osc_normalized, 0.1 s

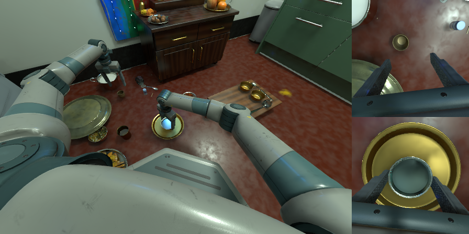R 511 199 29, 0 0 -100, -50 -87 -1, 98. L 644 625 162, 0 0 -100, 34 -94 0, 92. Camera 121 23 742, 53 16 -83, 29 -96 0

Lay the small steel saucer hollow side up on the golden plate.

[0.000, 0.000, -0.004, 0.000, 0.000, 0.000, -0.48, 0.000, 0.000, 0.000, 0.000, 0.000, 0.000, -0.44]
